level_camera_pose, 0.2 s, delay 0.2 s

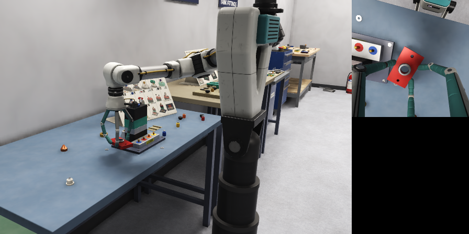R -232 482 1204, -1 100 0, -72 0 -69, 54, tips 0 -48 199, 21 15 198, -22 15 197. Base. Camera 548, 1 29 96, 100 -3 0
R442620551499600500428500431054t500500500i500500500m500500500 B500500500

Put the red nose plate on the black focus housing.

R447599553500600500409500459038t500530495i498480497m501482497
